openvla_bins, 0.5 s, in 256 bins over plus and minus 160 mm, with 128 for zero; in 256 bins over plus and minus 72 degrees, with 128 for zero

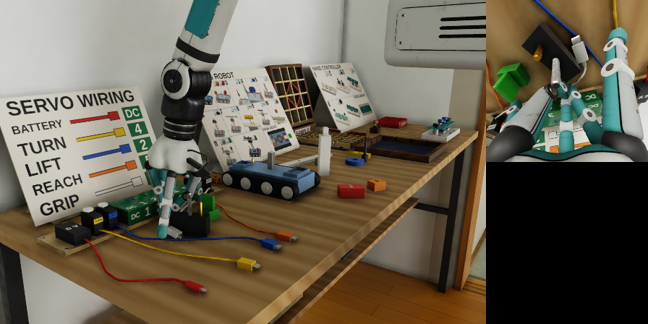R -147 91 851, -19 94 30, -95 -25 18, 0, tips 0 -9 150, 94 -31 144, 5 3 150, -6 5 151, -93 -30 143. Base. Camera 342, 0 -97 -26

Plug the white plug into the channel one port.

127 118 126 128 128 128 2 128 128 128 128 128 128 128 128 128 128 128 128 130 129 129 128 128 128
